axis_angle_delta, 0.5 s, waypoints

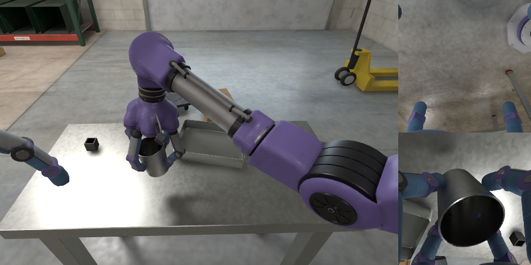R 749 -356 134, 8 10 -99, 99 6 8, 64, tips 0 -47 178, 45 -1 178, 0 36 178, -38 0 178. L 736 -22 330, 0 0 -100, -46 -89 0, 195, tips 0 110 179, 110 0 179, 0 -110 179, -110 0 179. Camera 412 -44 576, 40 -66 -64, -85 -52 0

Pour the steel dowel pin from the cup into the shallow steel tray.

right position: -2.0 -11.9 1.5; rotation: -0.70 0.48 0.53 22.5; gripper: 4.9; thumb: 0.0 1.0 -0.3; index: -1.4 0.1 -0.4; middle: 0.1 -1.2 -0.4; ring: 1.5 -0.1 -0.6
left position: 0.0 0.0 0.0
